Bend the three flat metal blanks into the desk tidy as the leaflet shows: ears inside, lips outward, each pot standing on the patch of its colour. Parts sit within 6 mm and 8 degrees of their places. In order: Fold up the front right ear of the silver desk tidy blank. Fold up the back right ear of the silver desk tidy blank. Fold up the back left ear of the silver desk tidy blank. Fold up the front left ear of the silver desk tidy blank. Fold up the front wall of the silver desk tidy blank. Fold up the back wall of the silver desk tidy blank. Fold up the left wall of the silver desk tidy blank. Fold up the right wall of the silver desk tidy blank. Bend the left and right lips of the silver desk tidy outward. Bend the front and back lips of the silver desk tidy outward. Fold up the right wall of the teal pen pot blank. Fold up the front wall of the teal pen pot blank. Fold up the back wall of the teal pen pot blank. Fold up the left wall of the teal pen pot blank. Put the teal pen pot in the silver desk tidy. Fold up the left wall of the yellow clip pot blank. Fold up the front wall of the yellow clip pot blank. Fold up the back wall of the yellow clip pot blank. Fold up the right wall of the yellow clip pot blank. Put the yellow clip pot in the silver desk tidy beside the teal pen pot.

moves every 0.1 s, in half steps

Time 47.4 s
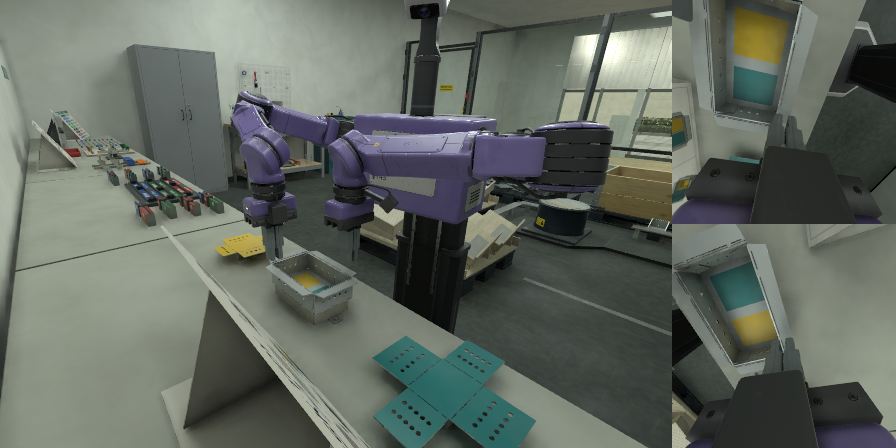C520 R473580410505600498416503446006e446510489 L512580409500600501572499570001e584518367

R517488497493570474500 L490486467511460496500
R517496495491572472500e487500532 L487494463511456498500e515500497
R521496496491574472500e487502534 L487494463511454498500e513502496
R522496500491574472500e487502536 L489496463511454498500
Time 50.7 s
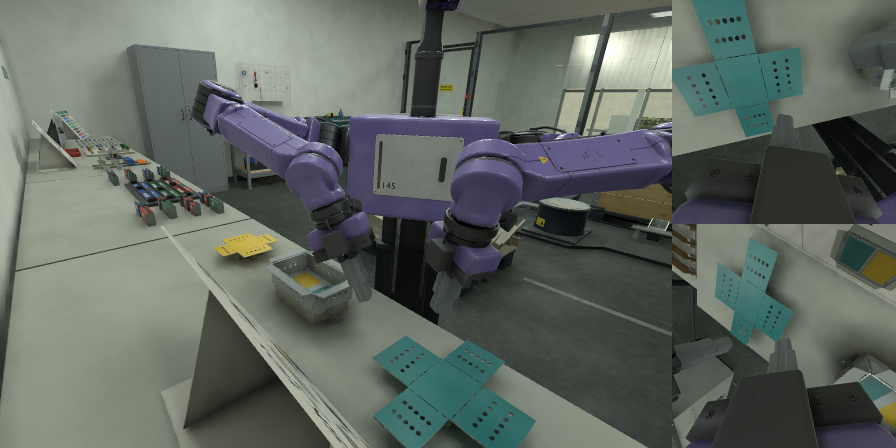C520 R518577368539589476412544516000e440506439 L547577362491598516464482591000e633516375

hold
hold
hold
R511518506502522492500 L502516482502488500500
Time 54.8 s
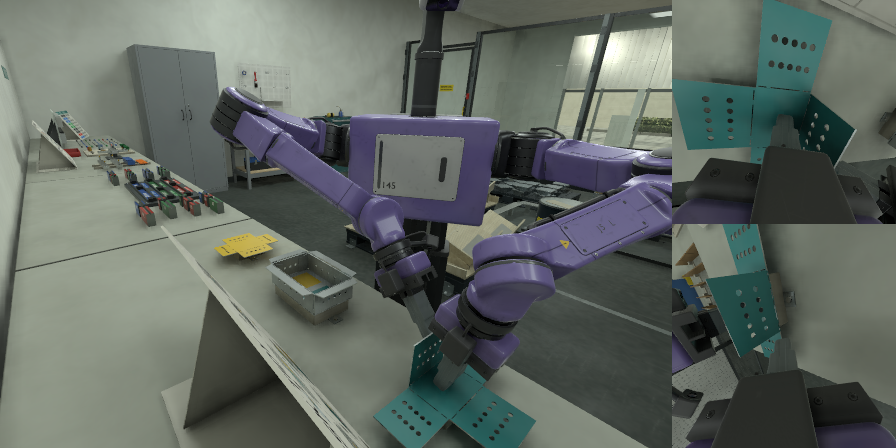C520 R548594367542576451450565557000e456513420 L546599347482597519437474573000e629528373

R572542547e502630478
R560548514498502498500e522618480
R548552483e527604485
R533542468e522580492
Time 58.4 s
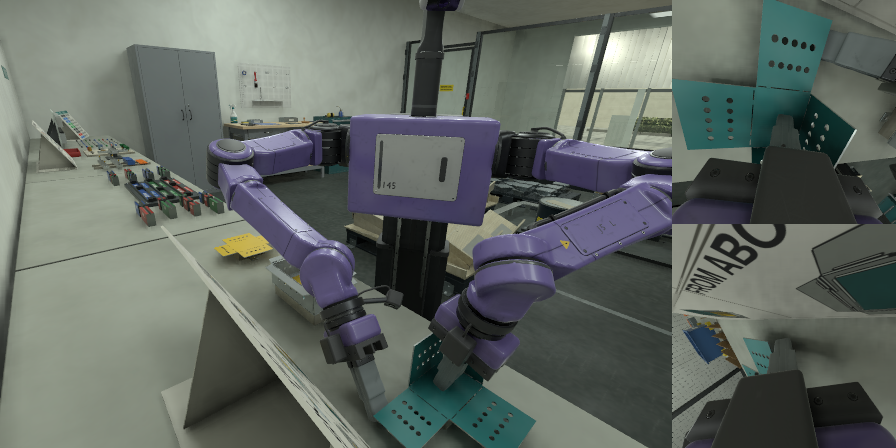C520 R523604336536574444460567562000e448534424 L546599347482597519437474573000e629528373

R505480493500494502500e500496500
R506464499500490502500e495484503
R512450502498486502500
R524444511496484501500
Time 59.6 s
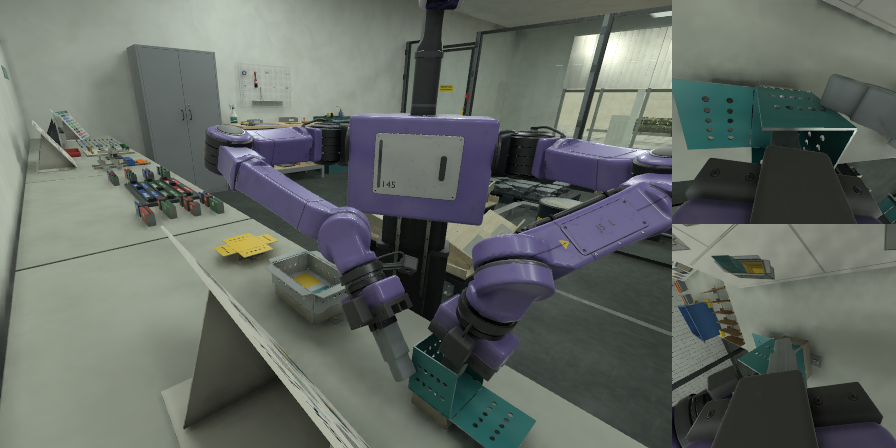C520 R531591341540574447450567555000e449527423 L546599347483597519437474573000e629527373

hold
R496504499
R480504500e485506513 L502524502
R462502519e462504535 L502506502
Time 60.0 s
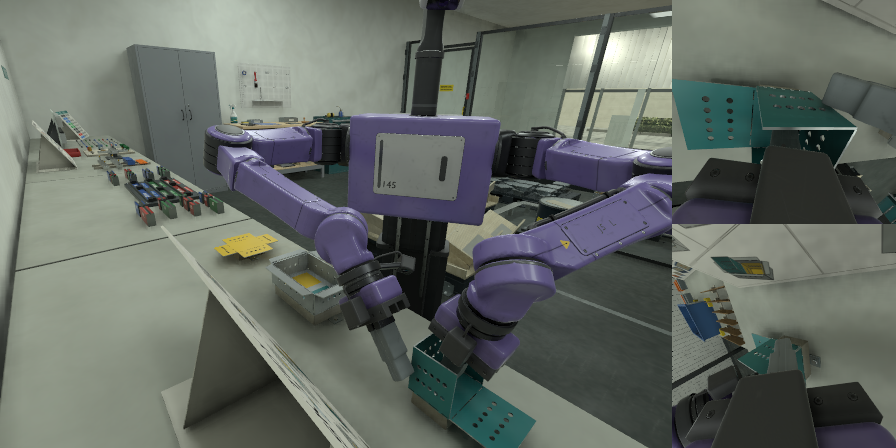C520 R530591341541574447450567555000e448527424 L546599347482597519437474573000e629527373

R449494539504498501500 L504486499e506502501
R473466546515500509500 L513468486502502502500
R509434538527500518500 L526454471503500507500
R552416525541500531500 L545460448504500513500
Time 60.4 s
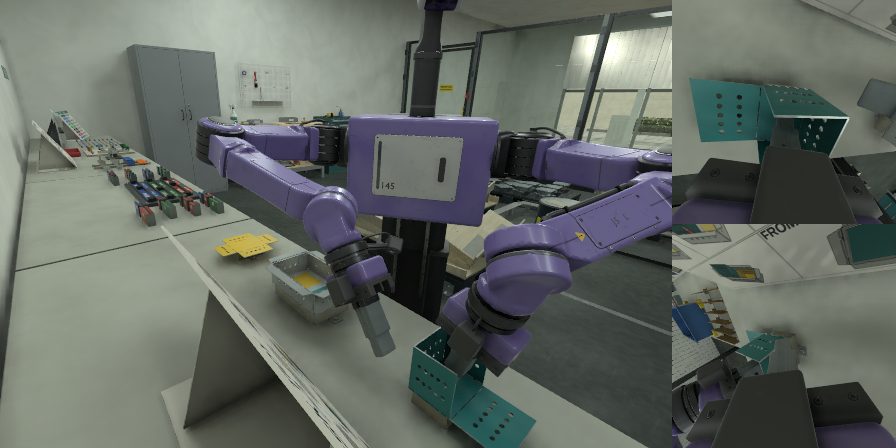C520 R525585348537581454447559561000e444523428 L548594344481596520437472573000e631527373

R581424512551500539500e620410422 L561478429507500518500
R601452496558500546500e672434402 L569498418513502527500
R607488483558500546500e705470404 L569508418520504534500
R589544481540498532500e672512426 L569512420525504540500
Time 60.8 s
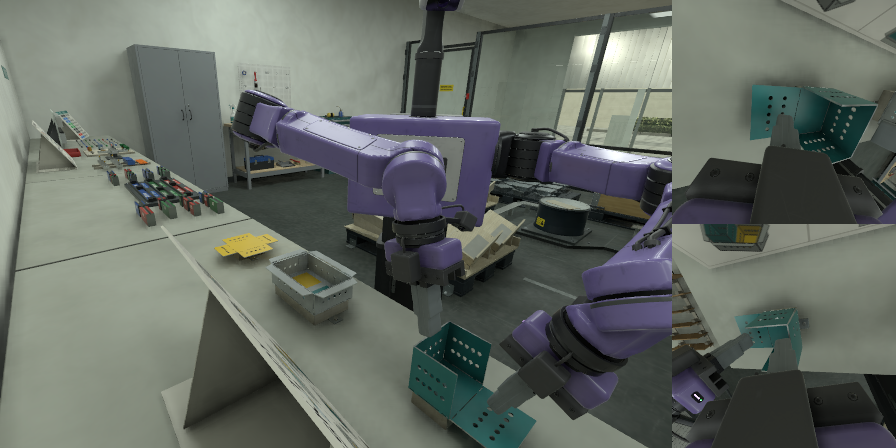C520 R542578347513598485436520574000e469510414 L560593331465589529444456571000e637530375

R562592484521498518500e611550455 L564516425525504540500
R531614490505500505500 L552530443520502531500
R510606490 L531544465513502519500
R501574494 L505556493
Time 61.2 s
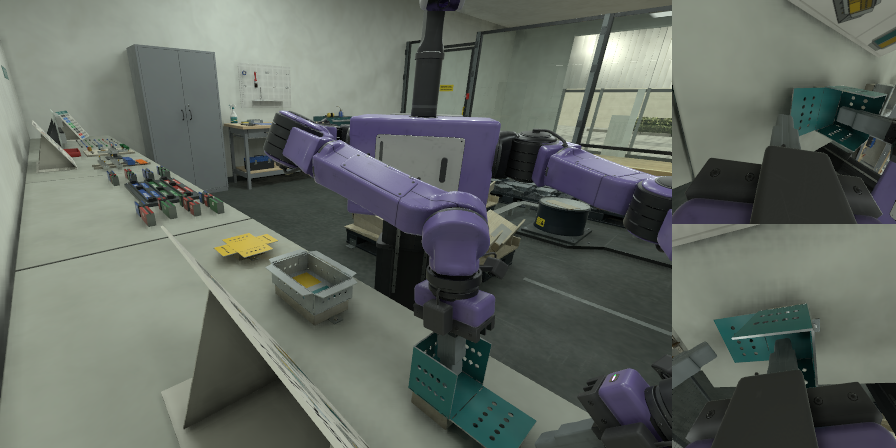C520 R548595345509599491435513575000e485519407 L569598321451578539455439565000e632538374

R501548496 L485554513
R502534500 L477538524
R502534500 L479514522
R498530502 L485482515
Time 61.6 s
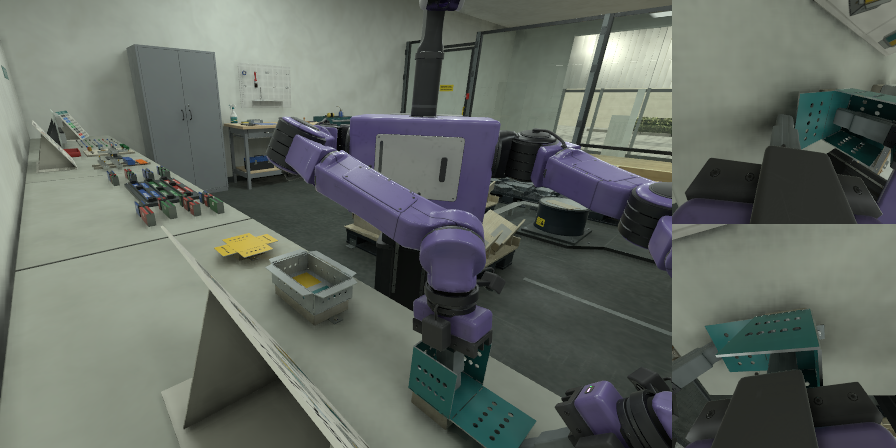C520 R548599345509599489435514575000e486522407 L566604325451578539455439565000e632541374

L488458510
L483436515e527474505
L470422529e529472506
Re500520498 L456434546
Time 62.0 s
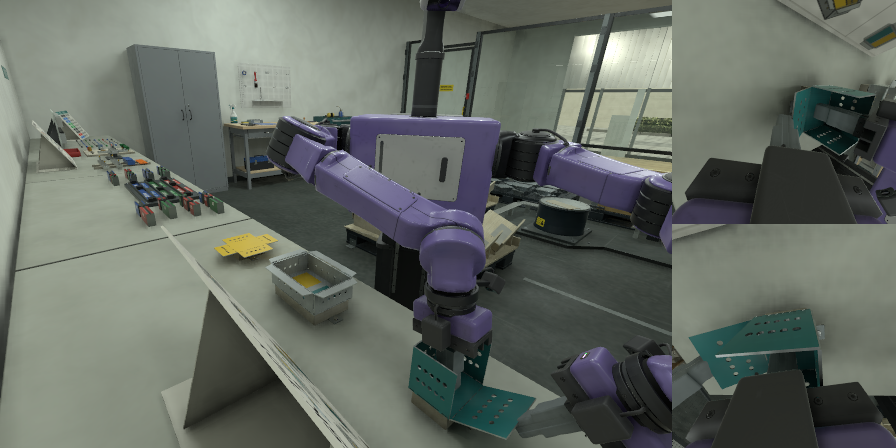C520 R548599345509599489435514575000e485522407 L563593327451579538454440565000e636537375

L446456559502502502500
L446486557
L457500544
L467506532
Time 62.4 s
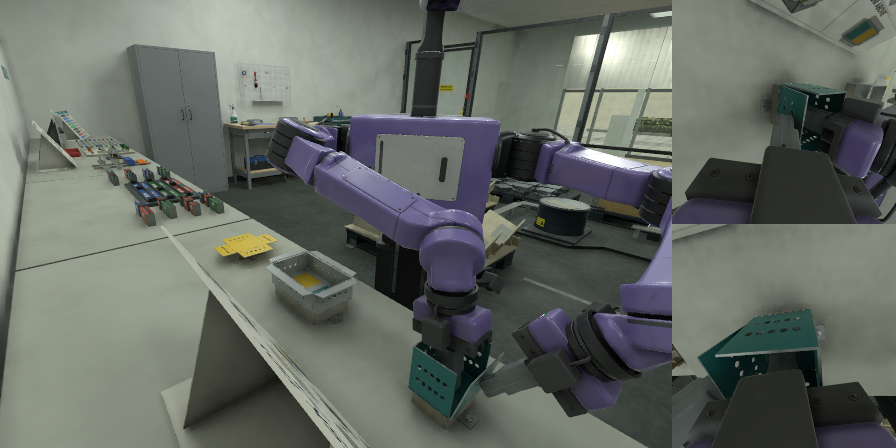C520 R548599345509599489435515575000e485522407 L556589336451578538455440566000e639535376

L478504520
L486504511
hold
hold
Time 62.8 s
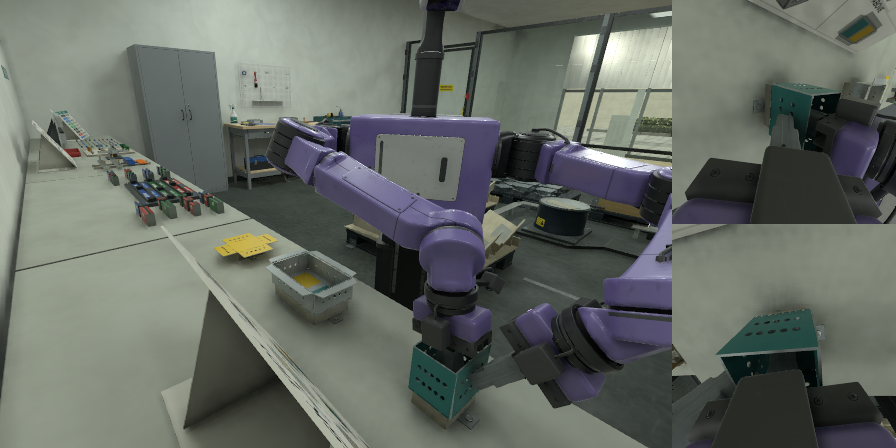C520 R548599345509599489435515575000e485522407 L554589338451578538455439566000e639535376

hold
L507500487
R500526500 L516494479
R498508502 L531482480
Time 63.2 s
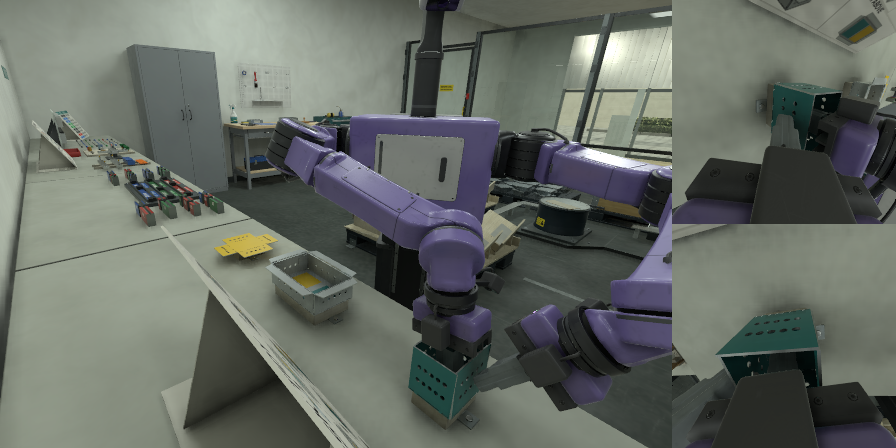C520 R548599345509599489435515575000e485523407 L555588337451578539455439565000e639534376

R498492502 L539470489
R497488504507500505500 L545458499
R495488505512500511500 L547452507
R495494507515500515500 L545450511
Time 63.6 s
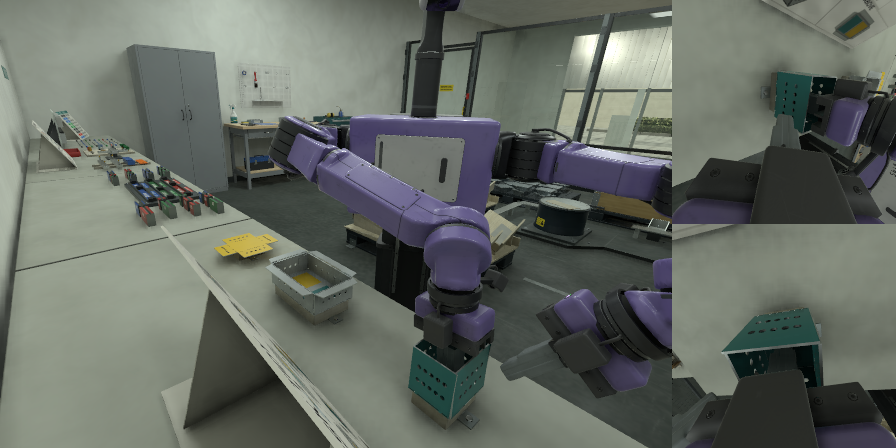C520 R548598345506600494435509575000e487521407 L563581336451578539455439565000e645531378

R495500507515500515540 L541460510
R497502504512500511540 L526476505
R498502502505500505526 L512490500
R498500500502500500500
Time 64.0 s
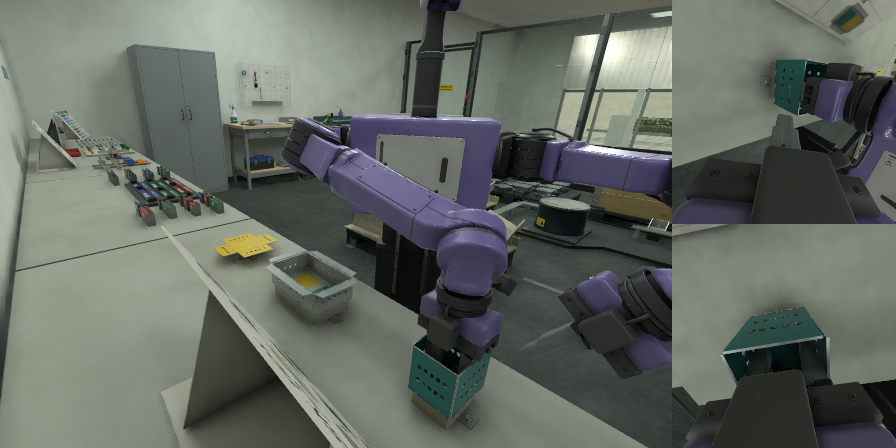C520 R547598346500600500435500576040e492522406 L568577337451578539455439565000e649529380

hold
hold
hold
hold
R500492500
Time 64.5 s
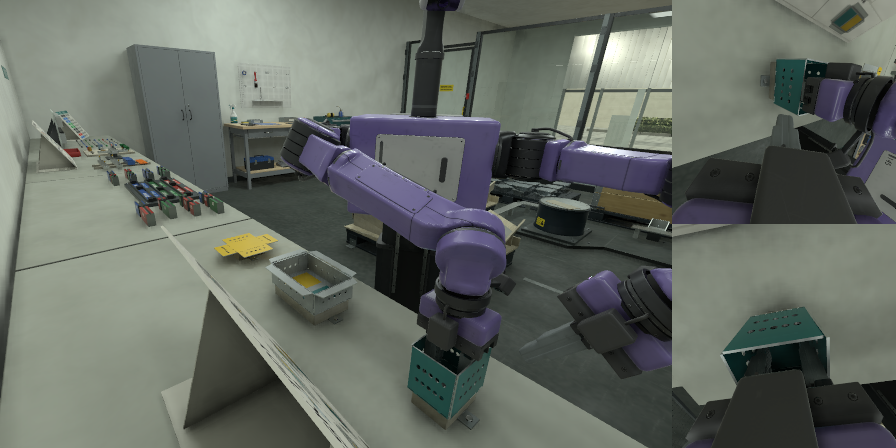C520 R547598346500600500435500576040e492522406 L567577337451578539455439565000e649529380

R497478504e489494502
R481456523
R462438548
R436434575
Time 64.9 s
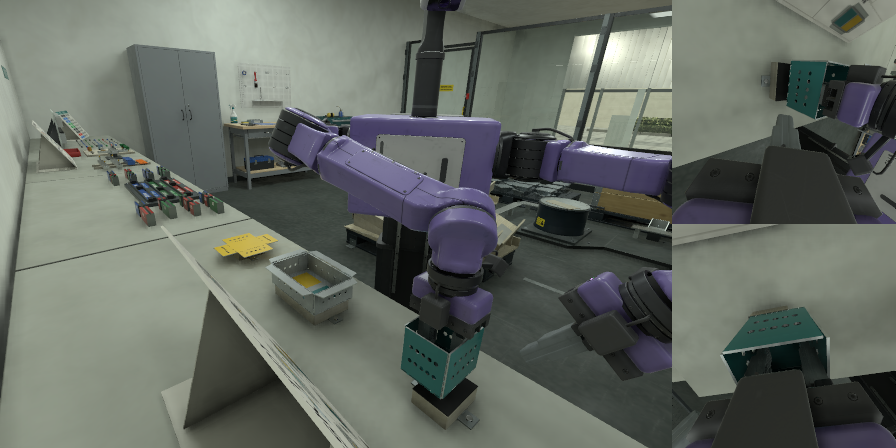C520 R544590350500600500435500576040e487518407 L568577337451578539455439565000e649529380

R420438594e383430546
R410452606e377442557
R406462612e379454568
R404478613e385464575
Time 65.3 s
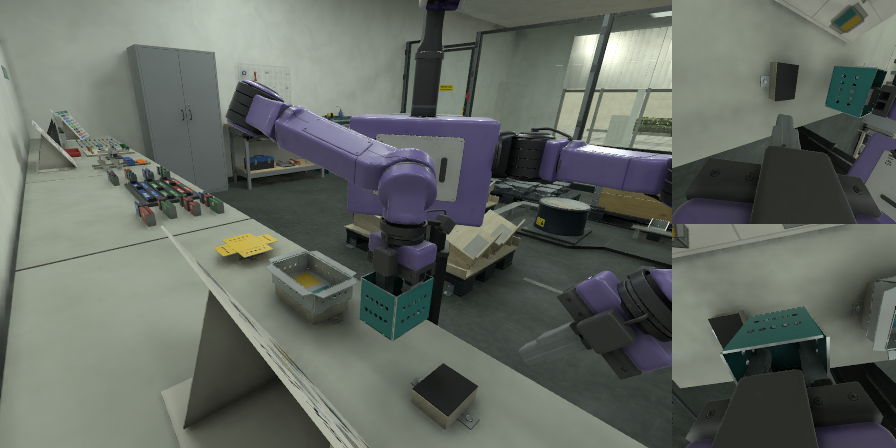C520 R528582368500600499435501576040e466506416 L567577337451578539455439565000e649529380

R404490615e392474583
R402498615e394484591
R401500617e399494600 Le500508500
R401500617e405504610
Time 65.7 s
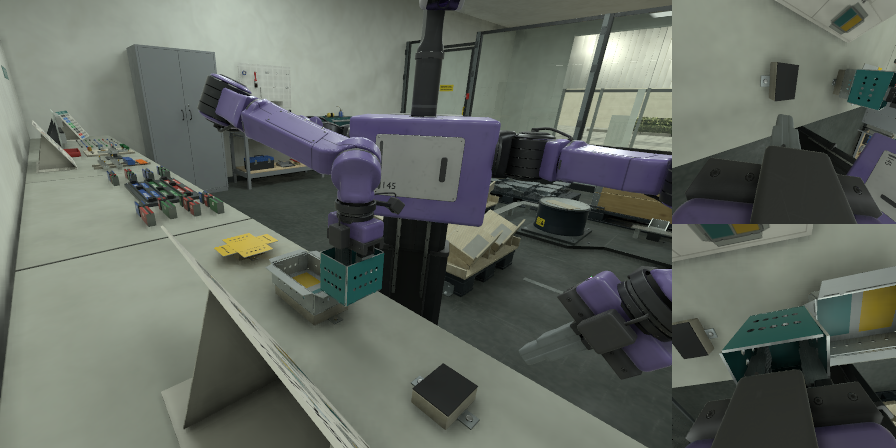C520 R511581388501600499435501576040e447503432 L567577337451578539455439565000e649529380

R408502614e412514615
R424508593e431520601
R446514567e455522573
R472512537
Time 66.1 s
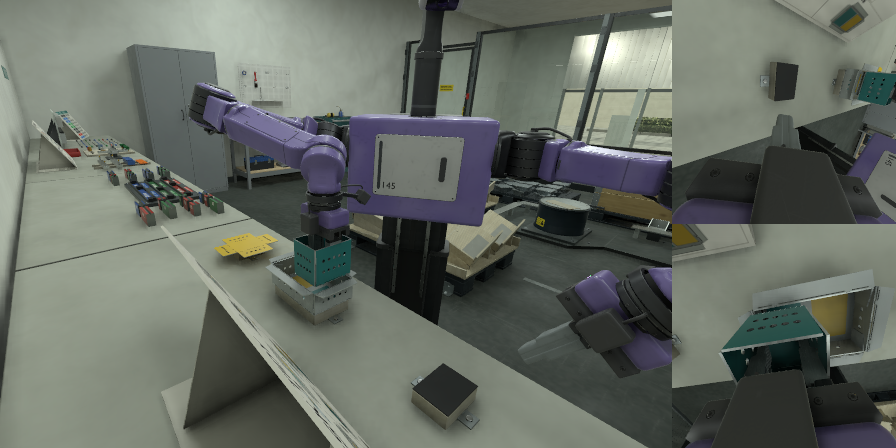C520 R499583403501600499435501576040e433506450 L567577337451578539455439565000e649530380

hold
hold
R500500500
hold
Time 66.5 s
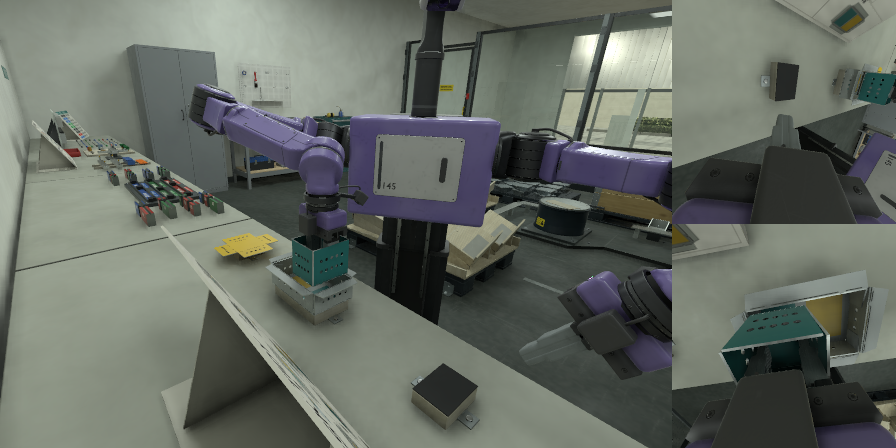C520 R498583404500600500435500576040e432507452 L567577337451578539455439565000e649530380

R500500502502502498500
R502500502508500489500
R505500505516500481500
R504508503516498481500
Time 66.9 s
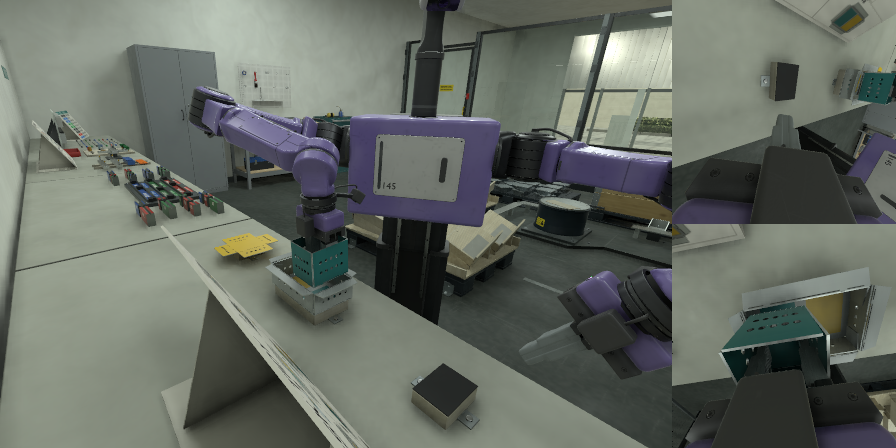C520 R498583404507600506435500576040e432508453 L567577337451578539455439565000e649530380

R500516502
R495516497502500498500
R493512495497500504500
R495514495492500509500
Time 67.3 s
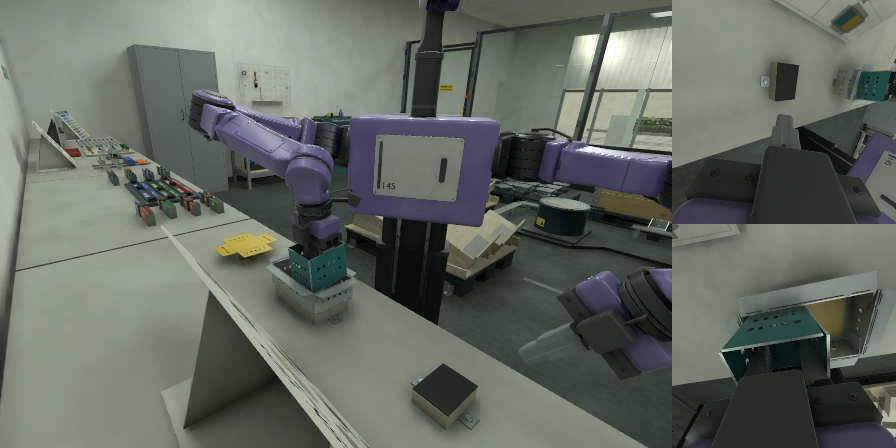C520 R498586404509599508434500575040e431510452 L567577337451578539455439565000e649530380

R498522498489500514500
R502536500487500514500e505504483
R504544501489500512500e504512478
R504546501493500507500
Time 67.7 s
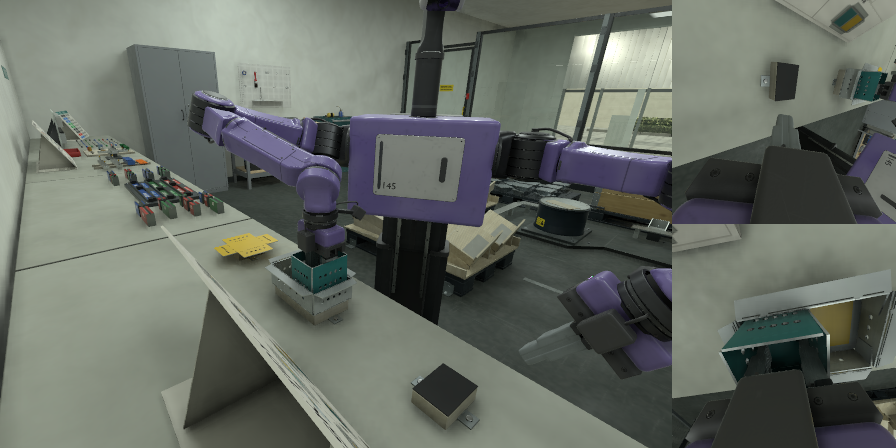C520 R498592404502600502434500576040e432510450 L567577337451578539455439565000e649530380

R502538498
R502528498
R502520498
R500510500
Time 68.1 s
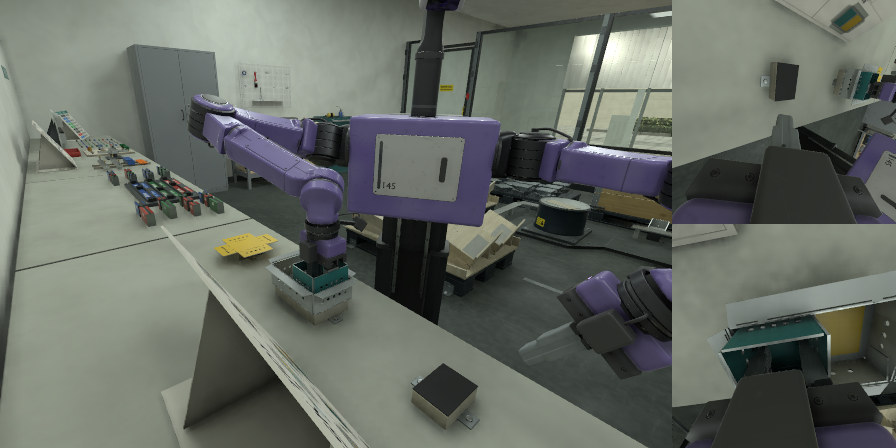C520 R498597403500600500434500575040e433512447 L567577337451578539455439565000e649530380

R500506500
hold
hold
R500504500500500500490 L487500512502490498500
R500496500500500500490 L473500525502478498500
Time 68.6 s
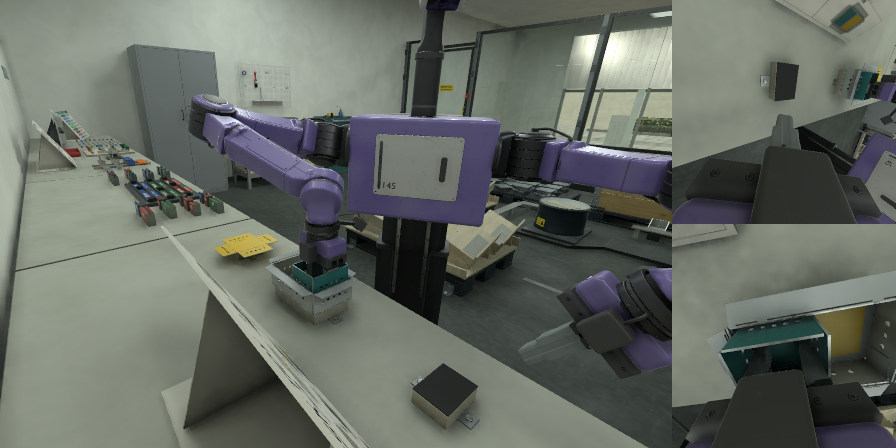C520 R498598403500600500434500575040e433513447 L567577337451578539455439565000e649530380

R500462500500500500490 L460500539505466497500
R500416500500500500488e499466524 L454498546505462497500
R501380494500498500500e500454533 L451498549505460497500
R503374486498490498500e502458531 L451498549505460497500
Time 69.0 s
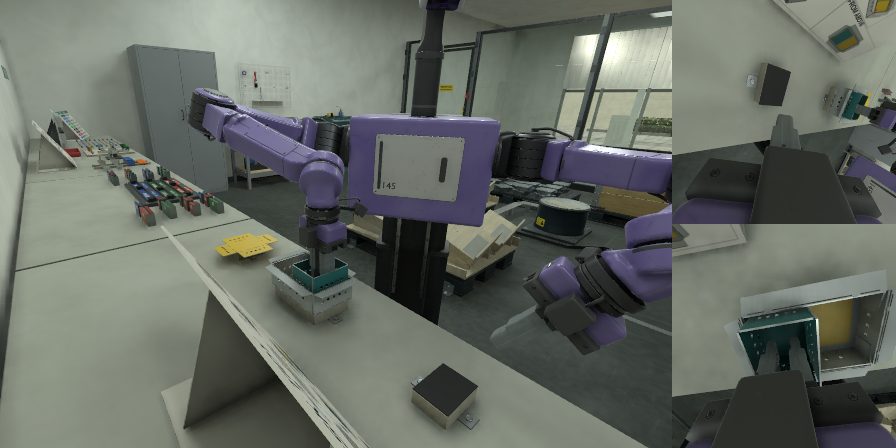C520 R498589403500600499434501575018e433508450 L561577344446578531442439554000e654528383

R505404474496466489500e495484526 L452500548505458497500
R507444463494440478482e486516518 L450500545505458497500
R507478453491422472500e482542509 L450500545505460497500
R506494448489418471500e486548497 L450500545507460497500
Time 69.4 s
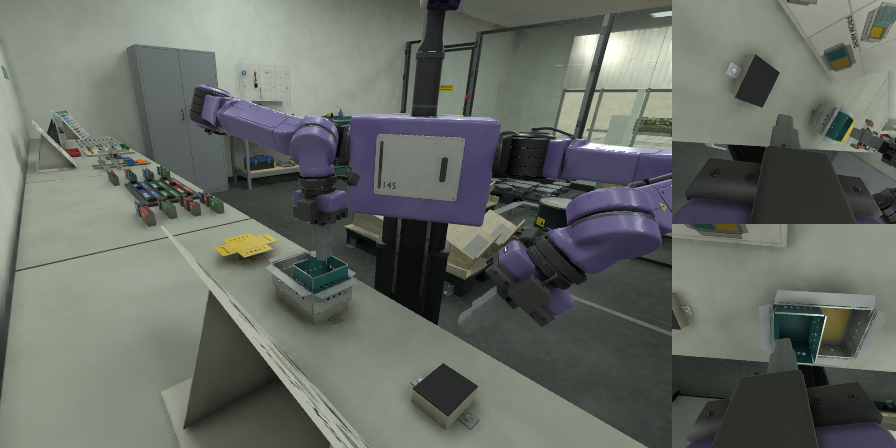C520 R500574397511599498416510553000e431508454 L551577353441579517428439533000e656527384

R507498453491430476500 L455498542504464499500
R507500463491446482500 L462498535504470499500
R506500479494468489500 L477500524502482500500
R502500490 L489500512502490500500
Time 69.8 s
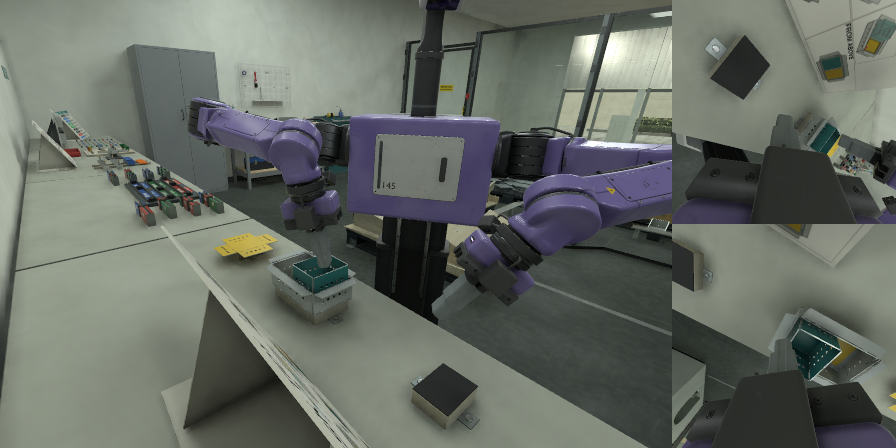C520 R501574390524597499405523520000e430514452 L544577359440579508423439518000e655524384

hold
hold
hold
hold
B500500495
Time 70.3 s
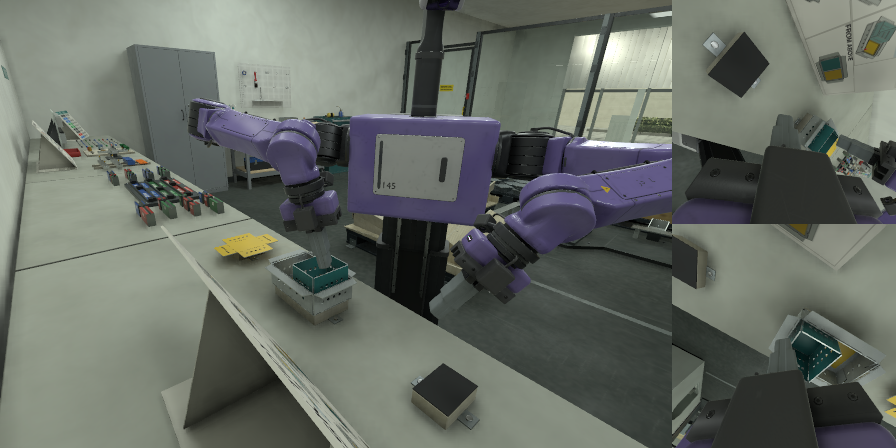C520 R501574390524597499405524518000e430514452 L544577360439579507422439516000e656524384

B500500486
B500500474
R498500502 B500500464
B500500454
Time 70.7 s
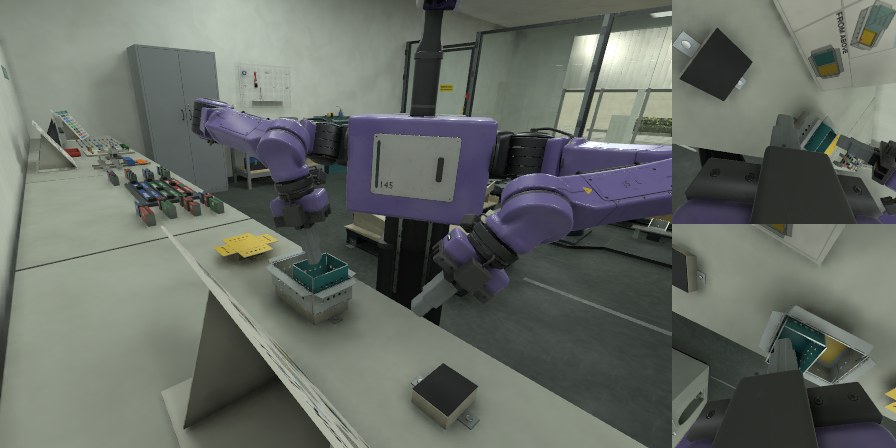C520 R494574395524597497406524525000e429514460 L535577361440579512424439522000e650524379

L498500502500502500500 B500500444
R500500502 B500500436
L498500502 B500500429
B500500423
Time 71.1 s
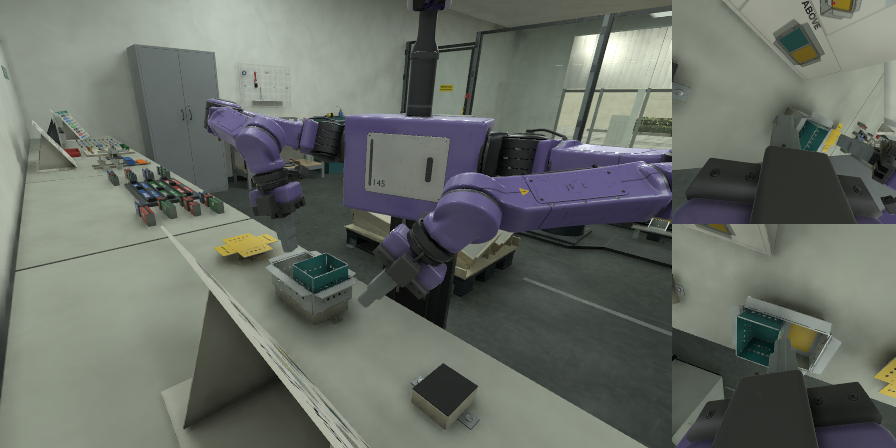C520 R480574408523597492412524542000e428514483 L514577368443579523430439536000e631524365

R498500502 B500500418
B499500415
B499500413
L500498502 B499500412
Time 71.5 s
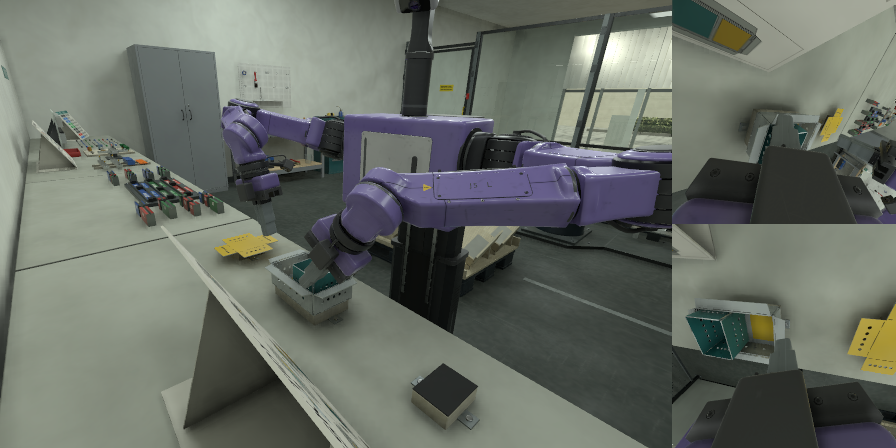C520 R466574429521597487425524561000e432514513 L489577382450579536440439551000e603524351

B500500413
B500500415
B500500419
B500500424
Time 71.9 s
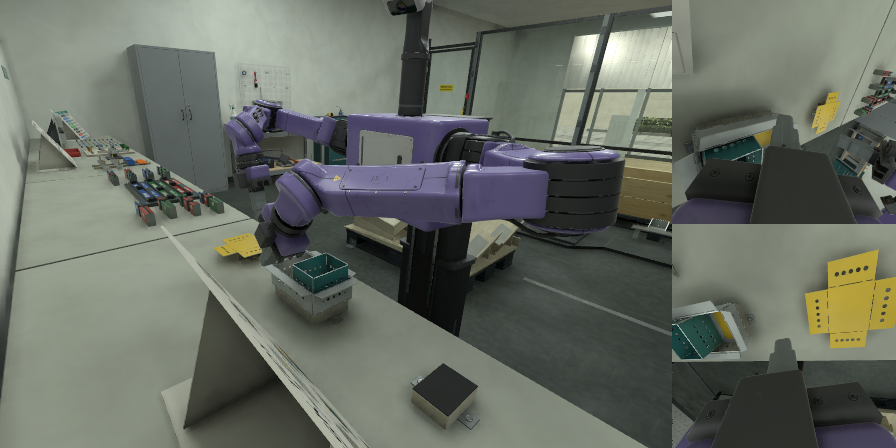C520 R457574450518597483439524575000e444514543 L471577399459579545452439563000e572524345

B500500430
L502500498 B499500437
B499500445
R502500498 B500500455
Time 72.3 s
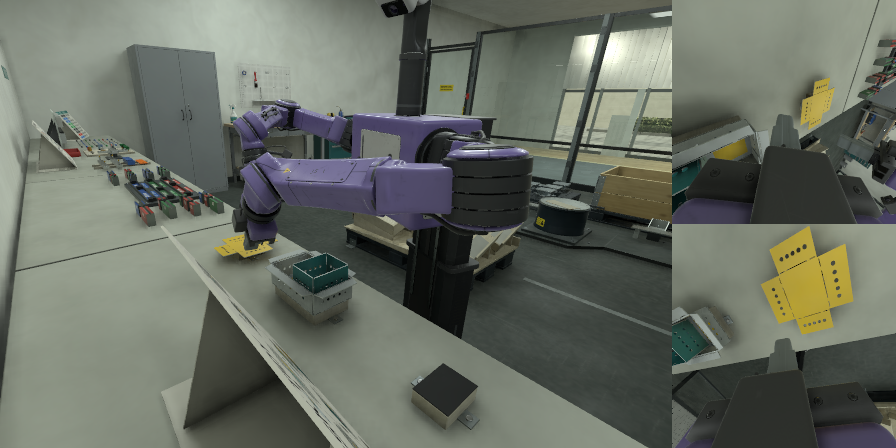C520 R454574470514597480455524586000e458514562 L457577418468579552465439571000e548524345

B500500465
L500500498 B500500476
B500500487
R501498496 L503498496
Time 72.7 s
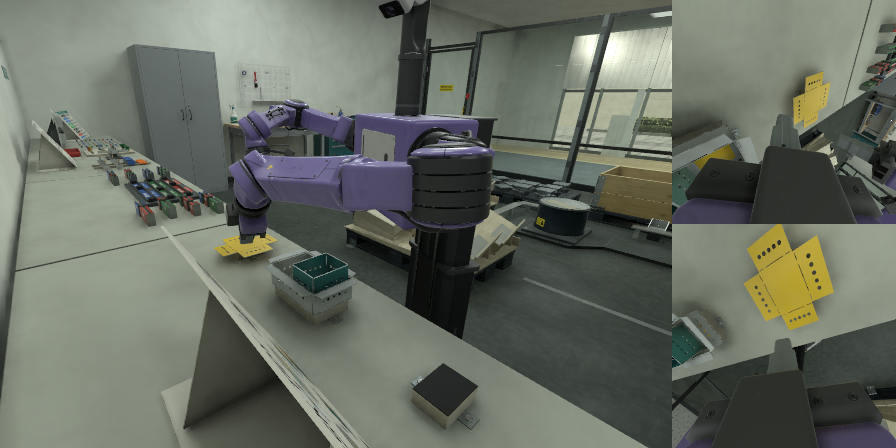C520 R454574477513597479460524589000e465514570 L454577424472579554469439573000e538524346

hold
hold
hold
hold
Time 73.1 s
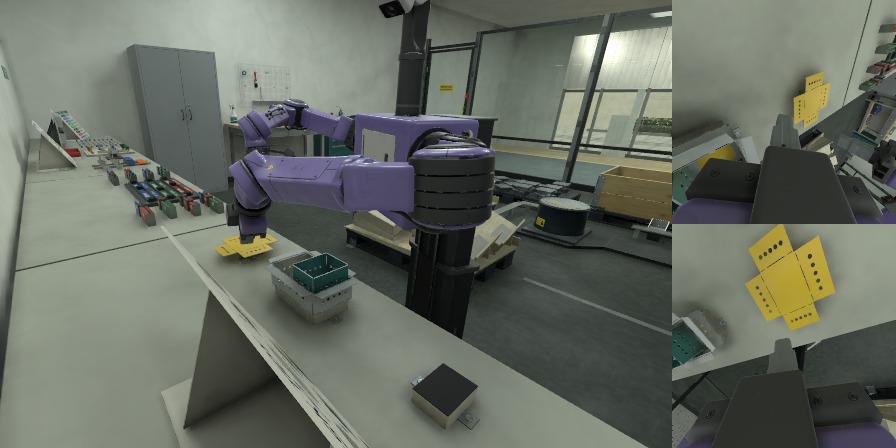C520 R454574476513597479460524589000e464514569 L454577423471579554469439573000e538524346

R485522493496490499500 L505520538500488498500
R469544484492480498500 L509542577499478496500
R452568474489470496500 L514564615499468494500e428486535
R446574473487466495500 L514568627499464494500e408488551
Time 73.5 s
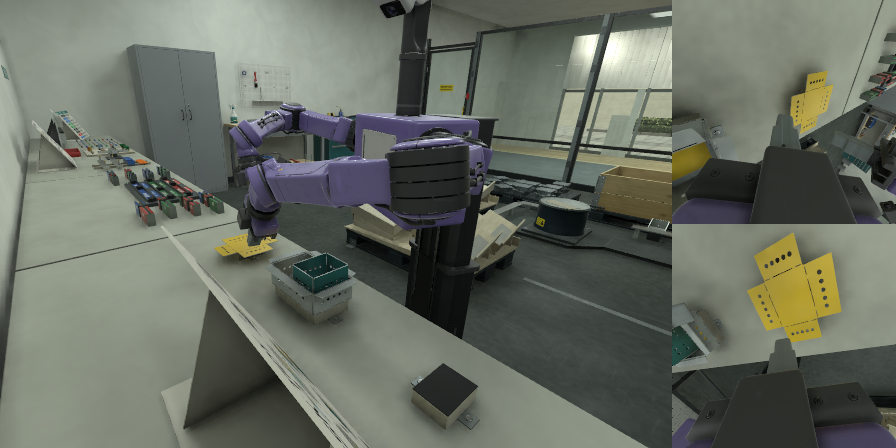C520 R450579473516596477452527583000e462517567 L455583433468580550461440570000e532522349

R448572475486466497500 L514560617501466494500e412496554
R456560477488472498500 L512546592503472496500
R473540484492482500500 L510526553
L506512524
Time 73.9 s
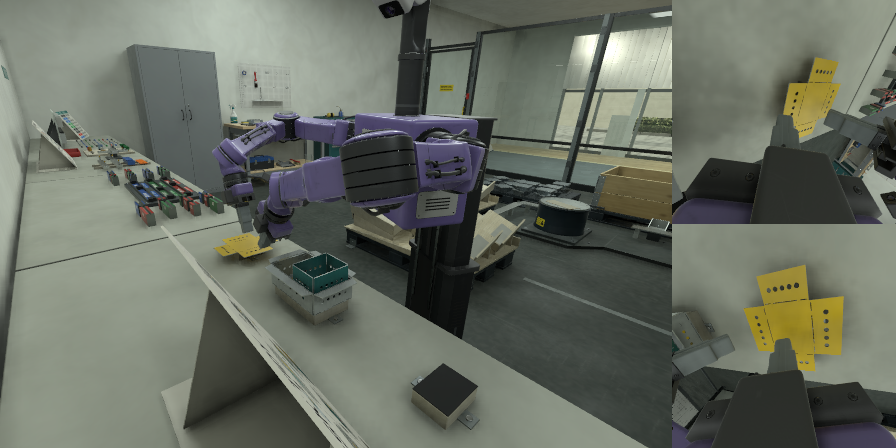C520 R442591469523594474439534571000e458524561 L457592451462581545447441561000e519522357

hold
hold
R500498500500500500500
hold
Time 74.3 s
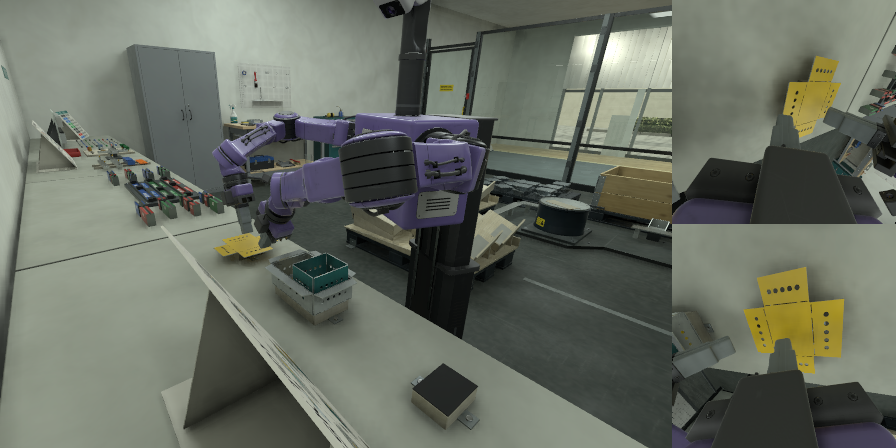C520 R441591469522594474438534571000e458524561 L457592451461581545447441561000e518522357

R500500500
R502504498 L502504500
R511522494496500497500 L508528500498498500500
R520542490495500495500 L510554502
